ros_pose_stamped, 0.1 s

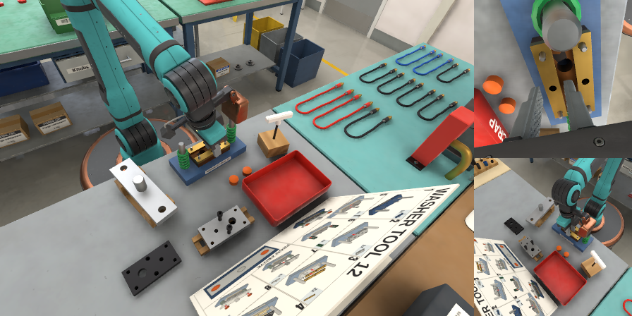R 490 141 61, -3 22 -98, -99 -14 0, 27. Camera 892 -63 575, -51 37 -77, 52 85 6
pose: {position: {x: 0.4898, y: 0.1414, z: 0.0611}, orientation: {x: -0.750, y: 0.652, z: 0.085, w: 0.072}}
gripper: {position: 0.0268}

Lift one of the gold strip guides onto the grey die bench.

pose: {position: {x: 0.4899, y: 0.1411, z: 0.0551}, orientation: {x: -0.750, y: 0.652, z: 0.084, w: 0.072}}
